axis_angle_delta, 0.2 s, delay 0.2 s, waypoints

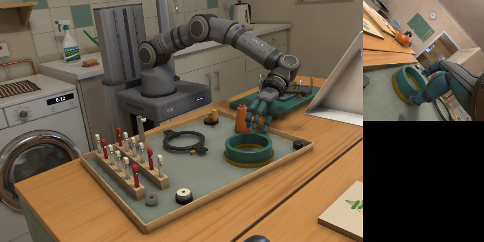R 628 -105 925, 7 -50 -87, 11 -86 50, 63, tips 13 3 105, 17 77 107, 4 80 105. Base. Camera 1107 -754 1264, -72 59 -36, 66 75 -9

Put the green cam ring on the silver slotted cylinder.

position: 0.0 0.0 0.0; rotation: 0.10 -0.71 0.69 0.2; gripper: 3.8; thumb: 0.0 1.1 0.0; index: 0.0 -1.4 -0.2; middle: 0.0 -1.5 0.0
base: 0.0 0.0 0.0
